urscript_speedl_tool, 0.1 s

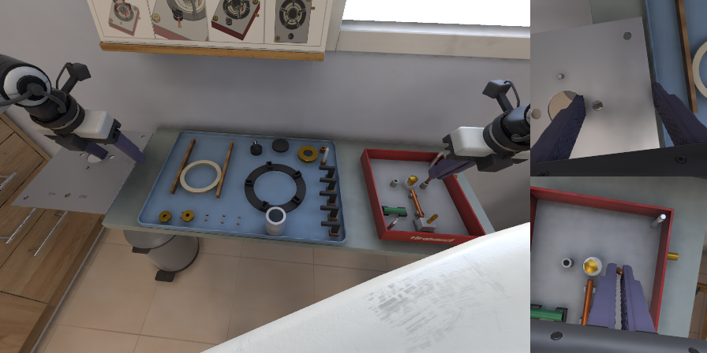R 413 435 351, 3 95 31, 100 0 -8, 7. L -351 427 394, 3 95 31, 99 0 -10, 81. Base. Head -20 52. Camera 516, 0 79 62, 100 0 0

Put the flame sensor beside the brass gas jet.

speedl(in_tool([-0.003, 0.001, 0.010, 0.00, 0.00, 0.00]), a=5) # right
rq_move(245) # right
speedl(in_tool([0.000, 0.000, 0.000, 0.00, 0.00, 0.00]), a=5) # left
rq_move(113) # left
set_base([0.000, 0.000, 0.00])
set_head([0.00, 0.00])
